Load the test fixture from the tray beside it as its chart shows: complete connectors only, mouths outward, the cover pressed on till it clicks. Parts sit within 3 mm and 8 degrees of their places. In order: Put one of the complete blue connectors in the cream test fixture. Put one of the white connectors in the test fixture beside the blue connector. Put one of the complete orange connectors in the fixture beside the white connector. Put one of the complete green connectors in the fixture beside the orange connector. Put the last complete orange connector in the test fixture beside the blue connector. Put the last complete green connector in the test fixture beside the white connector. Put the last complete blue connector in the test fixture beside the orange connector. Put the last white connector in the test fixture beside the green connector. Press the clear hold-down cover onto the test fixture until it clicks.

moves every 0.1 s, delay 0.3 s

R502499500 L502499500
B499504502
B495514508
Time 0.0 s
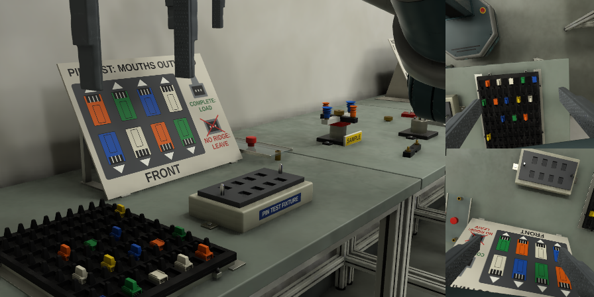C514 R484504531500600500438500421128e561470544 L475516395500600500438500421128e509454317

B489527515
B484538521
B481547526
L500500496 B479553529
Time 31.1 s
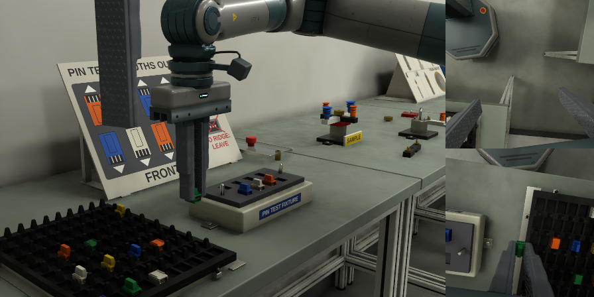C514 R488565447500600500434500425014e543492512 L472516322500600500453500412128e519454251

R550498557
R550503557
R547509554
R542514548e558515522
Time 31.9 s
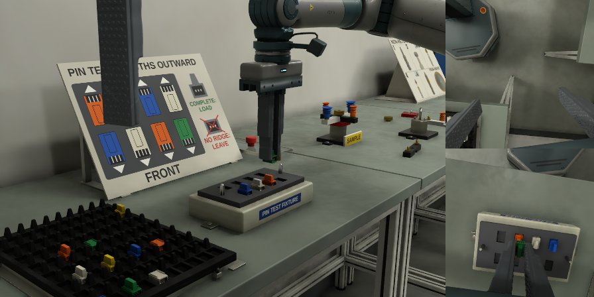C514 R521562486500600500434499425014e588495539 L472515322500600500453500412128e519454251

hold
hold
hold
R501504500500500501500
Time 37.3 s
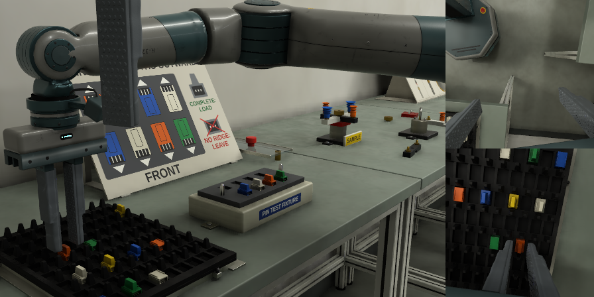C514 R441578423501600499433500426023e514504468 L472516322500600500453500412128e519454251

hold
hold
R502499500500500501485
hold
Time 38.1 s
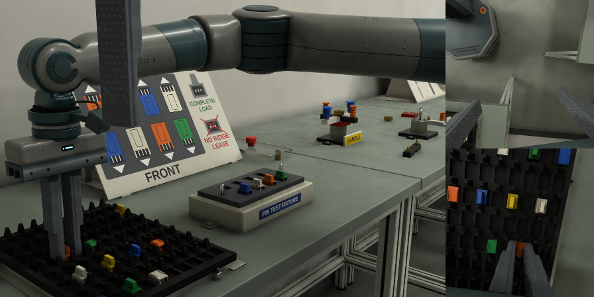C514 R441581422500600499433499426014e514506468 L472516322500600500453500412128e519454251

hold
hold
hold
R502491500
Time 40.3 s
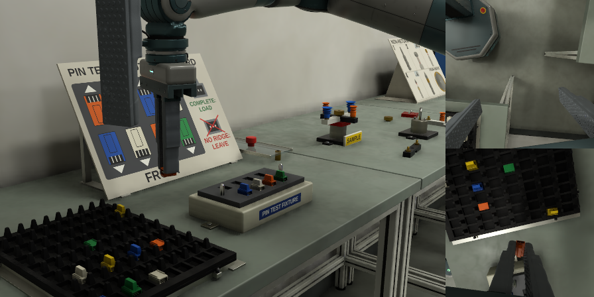C514 R477559458499600501464499593014e544480509 L472516322500600500453500412128e519454251

R538512536500551499500
R531515529500535499500
R521517520500519500500
R511512510
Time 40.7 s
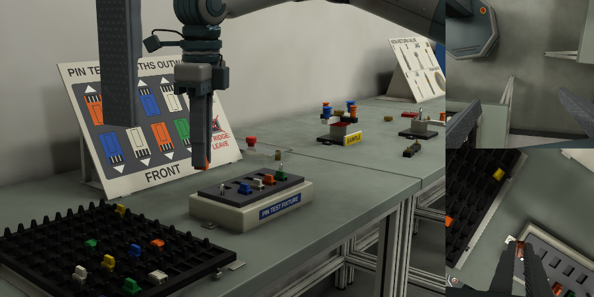C514 R490561471499600500539500592014e558476519 L472516322500600500453500412128e519454251

hold
hold
hold
R501499500500500500500
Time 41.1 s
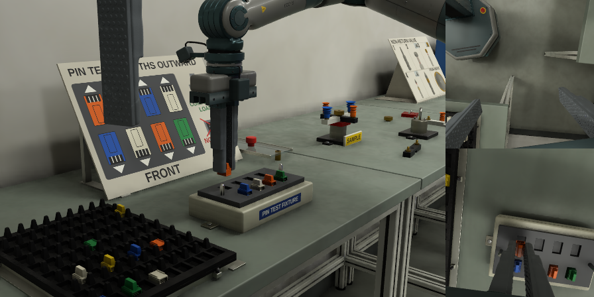C514 R499566479500600500566500575014e567478525 L472515322500600500453500412128e519454251

R501500501
R501505501
R501511501
R501515500
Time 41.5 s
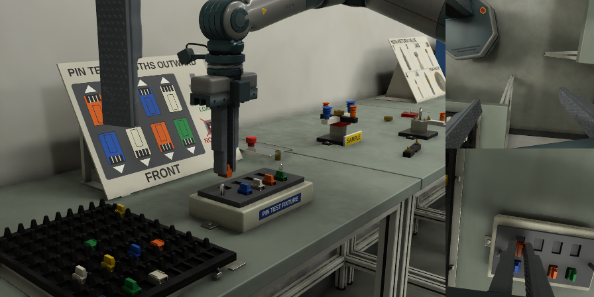C514 R499567479500600500566500575014e567478526 L472516322500600500453500412128e519454251

R501515500
R501512500
R501508500
hold
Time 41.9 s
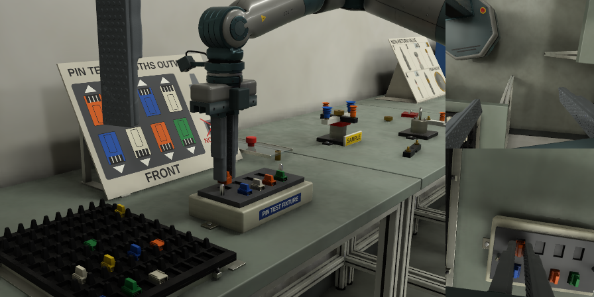C514 R498571479500600500566500575014e566480526 L472516322500600500453500412128e519454251

hold
hold
R502500500500500500514
R502500501500500500509
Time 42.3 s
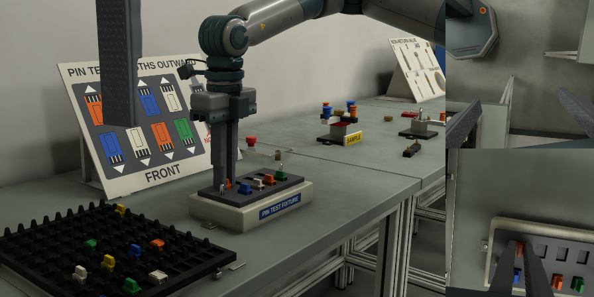C514 R498574479500600500566500575014e565482526 L472516322500600500453500412128e519454251

hold
R501499500
R501498500
R501492500
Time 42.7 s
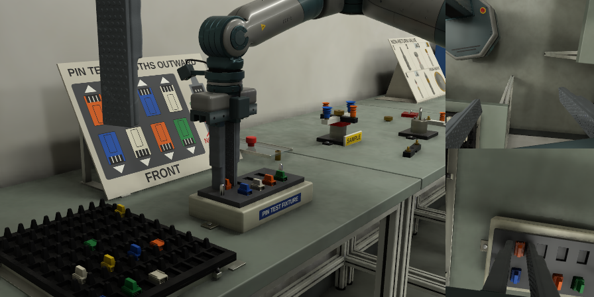C514 R499574479500600500566500575023e565482526 L472516322500600500453500412128e519454251

R501484499e501490497
R497476489e495484491
R492471475
R485474456
R480481442
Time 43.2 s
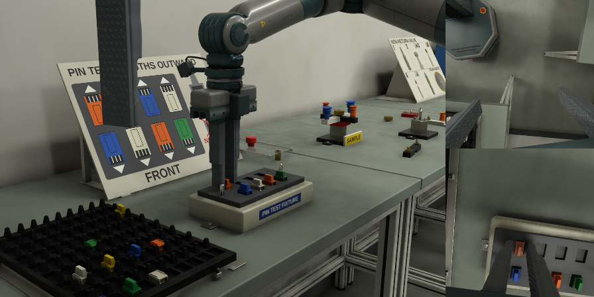C514 R498572479500600500566500575023e566481526 L472516322500600500453500412128e519454251

R477488433500501500500
R476493429e452491453
R476496428e452493449
R476498428e454496446
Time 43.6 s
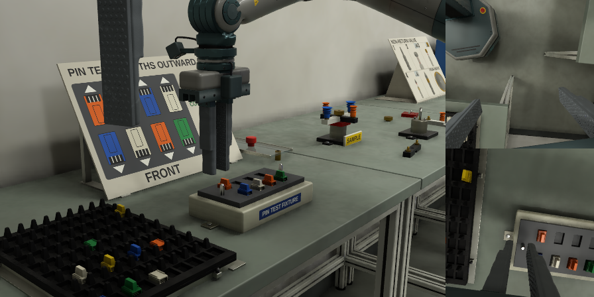C514 R494563466500600500566500575023e557474518 L472515322500600500453500412128e519454251

R477501429
R477505429
R476508429
R476512430
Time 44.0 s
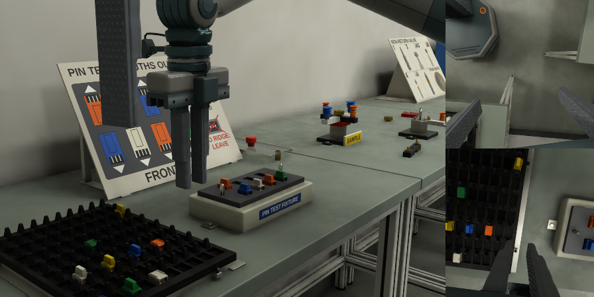C514 R484561440501600501567499574023e540471500 L472516322500600500453500412128e519454251

R478518435
R481522443
R487524460499501501500
R493523478
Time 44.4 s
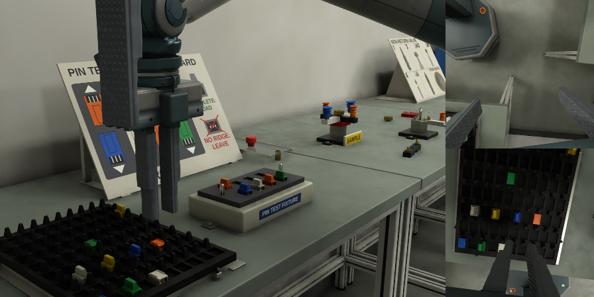C514 R475564415501600501567499574023e526474479 L472516322500600500453500412128e519454251

R498516492
hold
R501501500
hold
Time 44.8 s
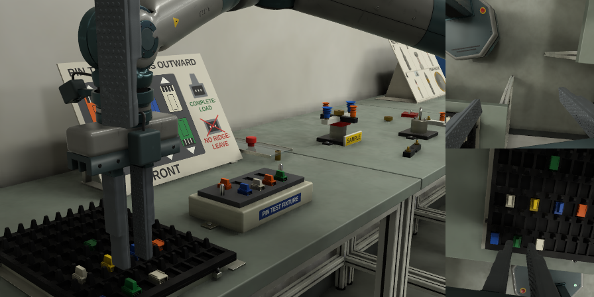C514 R469572398501600500567499574023e518481464 L472516322500600500453500412128e519454252

hold
R500505501500499501500
R500510502
R501514502
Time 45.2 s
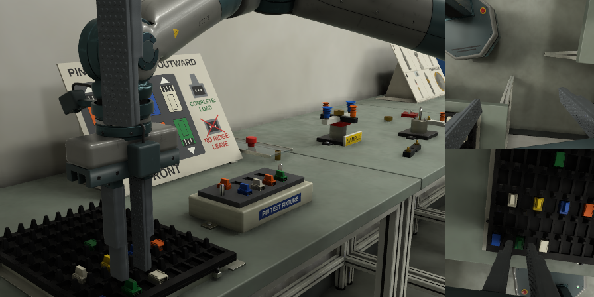C514 R469575397500600500567500574023e517482463 L472516322500600500453500412128e519454251

R501513500500499500500
R501510500
R501506500
hold
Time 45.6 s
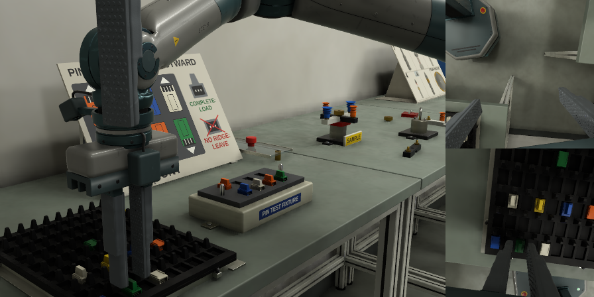C514 R469578398500600500567500574023e517484463 L472516322500600500453500412128e519454251

hold
hold
R501500501500500500485
hold
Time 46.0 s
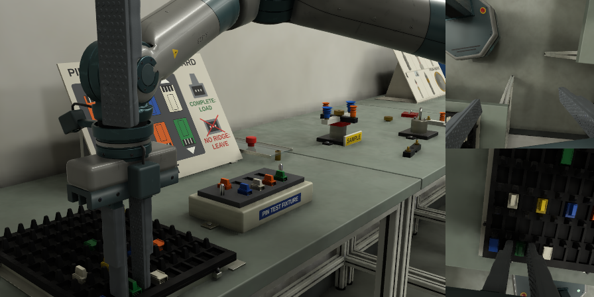C514 R469581397500600500566500575023e516485463 L472516322500600500453500412128e519454251

hold
hold
R502499500500500500494
hold
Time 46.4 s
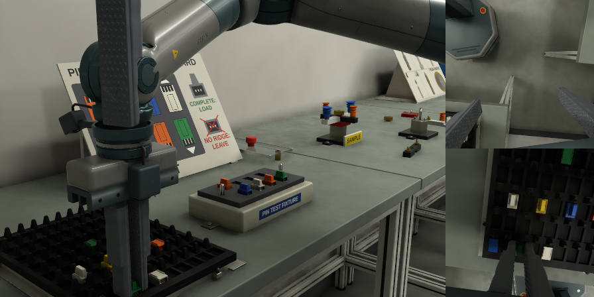C514 R469581398500600500566500575014e516486463 L472516322500600500453500412128e519454251

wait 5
R502499501
hold
hold
R502491500
R502481502
R505468509500497501500
R510460520500491500500
R516461536500474500500
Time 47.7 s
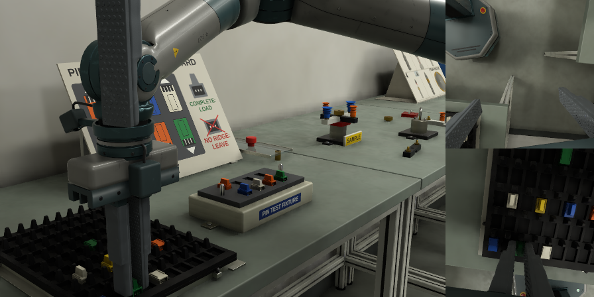C514 R469579398500600500566500575014e516485463 L472516322500600500453500412128e519454251

R521468550500457499500e523488549
R523478556500444499500
R524484556500438499500
R524488555500436500500
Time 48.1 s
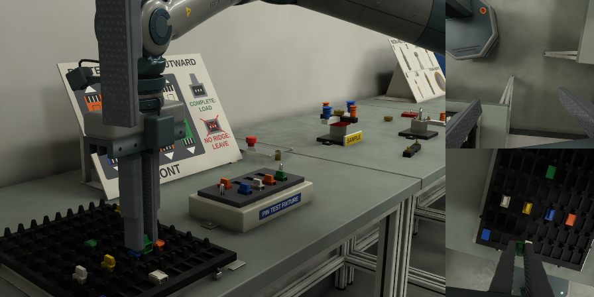C514 R474565409499600500543500590014e523477476 L472516322500600500453500412128e519454251

R523490555501436500500
R524493555501436500500
R523495554501437499500e531512544
R523497552501439499500e531517542
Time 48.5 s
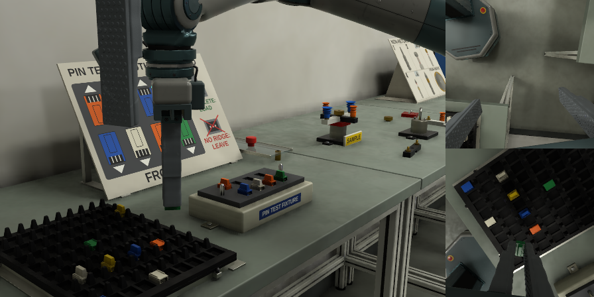C514 R481561426499600499476500597014e531478491 L472516322500600500453500412128e519454251

R522497551501440499500e531521540
R522499551501441500500e533522538
R521500551501441500500e535518535
R522501550501442500500e536516532
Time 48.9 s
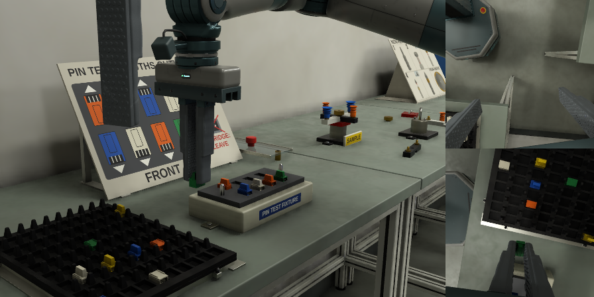C514 R489559445499600500415499553014e542483508 L472516322500600500453500412128e519454251

R521503549501443499500e535516529
R521505550501445499500e537517528
R522509553501449499500e540517527
R522513551500457500500e541518525
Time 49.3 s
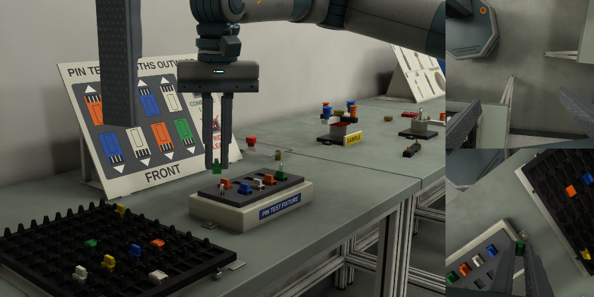C514 R496560464499600500402499482014e555490522 L472516322500600500453500412128e519454251

R518516540500473500500
R512516525501487500500
R506511511
hold
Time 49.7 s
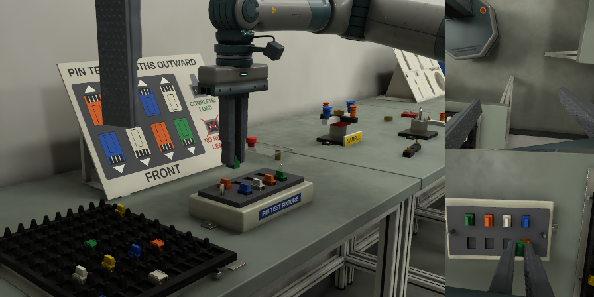C514 R503563482499600499429499430014e570496532 L472516322500600500453500412128e519454251

hold
hold
hold
R500505499499499500500
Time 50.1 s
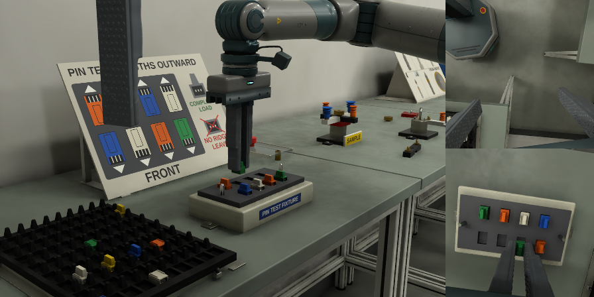C514 R505567486500600500433500425014e575499535 L472516322500600500453500412128e519454251

R500510499
R500514499
R501513500
R501510500
R501507500
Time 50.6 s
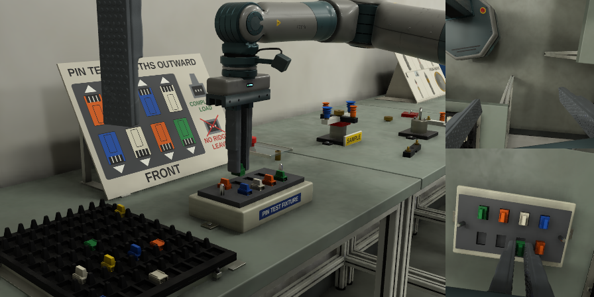C514 R505569486500600500434500425014e575500535 L472516322500600500453500412128e519454251

hold
hold
hold
hold
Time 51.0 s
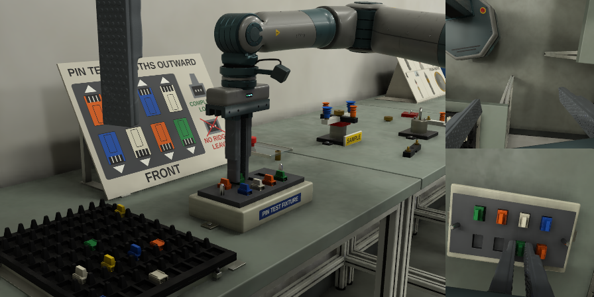C514 R505573486500600499434499425014e575503535 L472516322500600500453500412128e519454251

R501499500500500500515
R501499500500500500509
hold
hold
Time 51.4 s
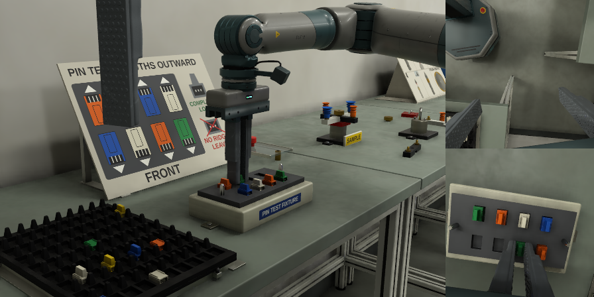C514 R505573486500600499434499425019e574503535 L472516322500600500453500412128e519454251

R501495500
R501488500
R498479494
R491472483
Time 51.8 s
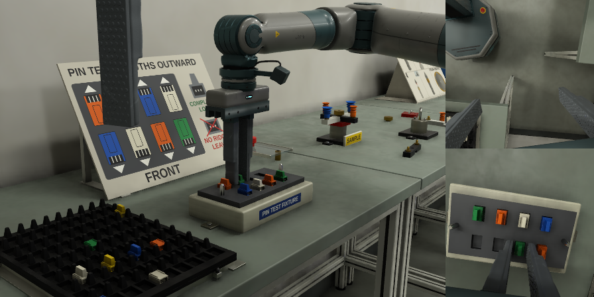C514 R505573486500600499434500425023e574503535 L472516322500600500453500412128e519454251

R481472467e467481481
R472478451e452482471
R466486440e443486463
R463492435e440491457
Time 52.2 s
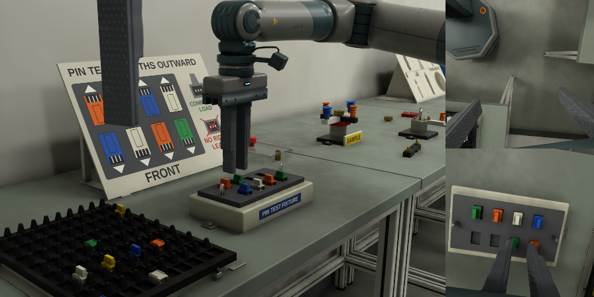C514 R503566482500600499434499425023e572500534 L472515322500600500453500412128e519454251

R462497434500501500500
R462500434
R463505434
R463509435
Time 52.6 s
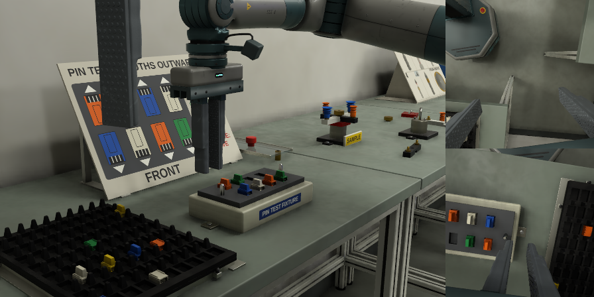C514 R488561458501600500434500425023e549494518 L472516322500600500453500412128e519454251

R465516439
R467522444e462512448
R475527457
R485527474
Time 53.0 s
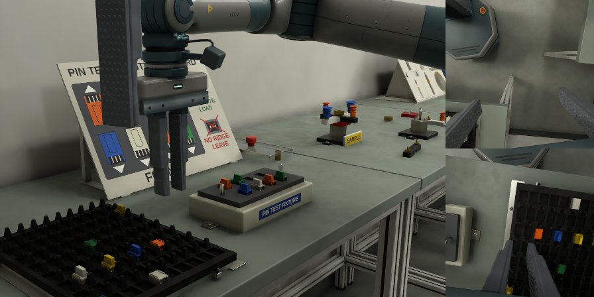C514 R476563437501600500433501426023e534495503 L472516322500600500453500412128e519454251

R494521489
hold
R501503500500500501500
hold
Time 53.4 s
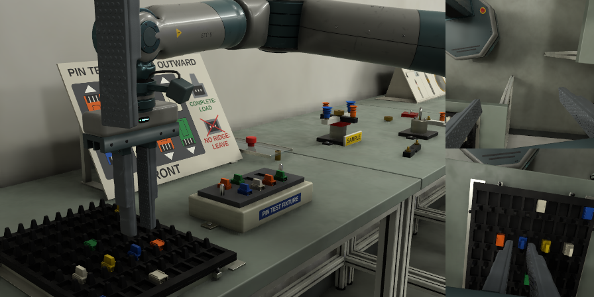C514 R467573423501600500433501425023e523499488 L472516322500600500453500412128e519454251

R501499500
hold
hold
R501499501
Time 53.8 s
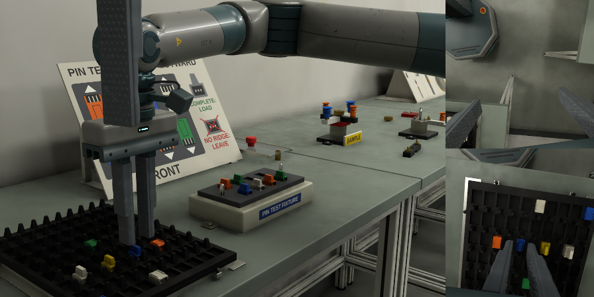C514 R467575423500600500433500425023e522501487 L472516322500600500453500412128e519454251

hold
R501499501
hold
R501499501
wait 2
R501504500
R501510500
R501513499
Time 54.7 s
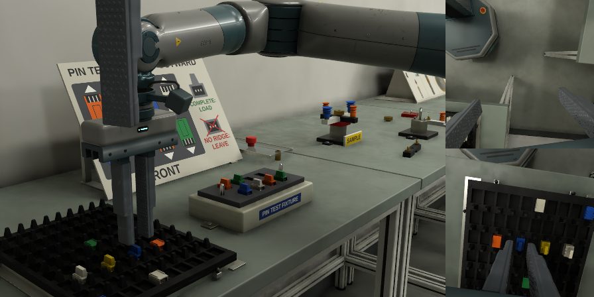C514 R467575423500600500433500425023e522501487 L472516322500600500453500412128e519454251

R500513500
R501510500
R501507500
hold
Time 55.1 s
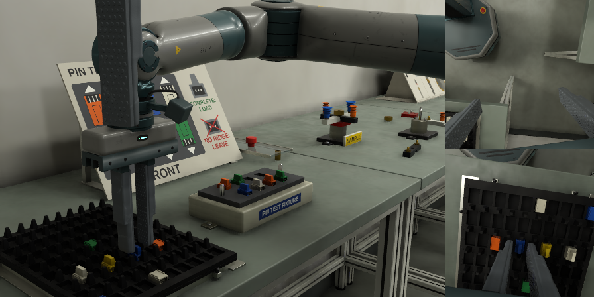C514 R467578423500600500433500425023e522503487 L472516322500600500453500412128e519454251

hold
hold
R502499501500500501485
hold
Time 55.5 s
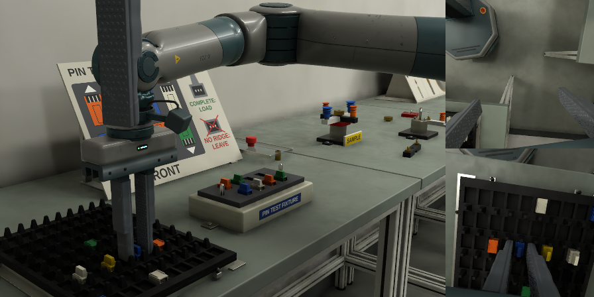C514 R466581422500600500433500425023e522505487 L472516322500600500453500412128e519454251

hold
hold
R501499500500500500494
hold
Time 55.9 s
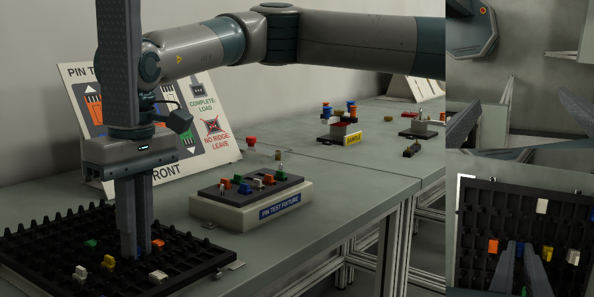C514 R467581423500600500433500425014e522505487 L472516322500600500453500412128e519454251

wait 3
R501491501
R502481502
R506468508500503500500
R512461516500510500500
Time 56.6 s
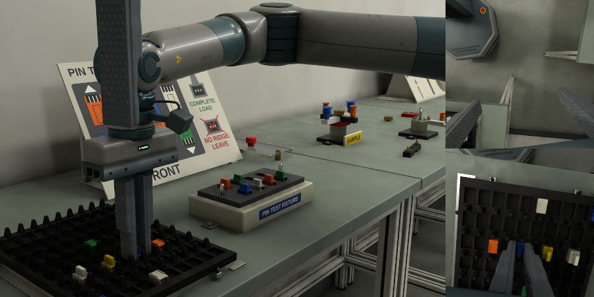C514 R467581422500600500433500425014e522505487 L472516322500600500453500412128e519454251

R519461528500527500500
R525468539499545499500
R528477544499557499500e530478537
R529484544499562499500e531482536
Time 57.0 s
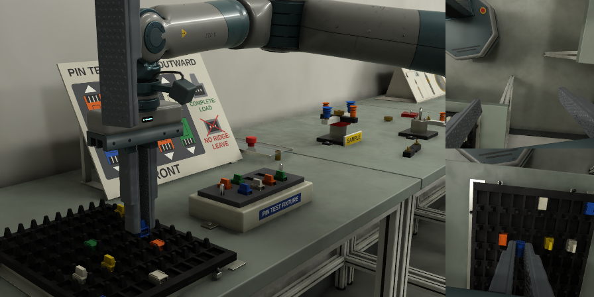C514 R469570426499600500428500431014e524499489 L472516322500600500453500412128e519454251

R528488543500563499500e532484534
R528491543500563499500e533488533
R529493544500563499500e535488532
R529494544500564500500
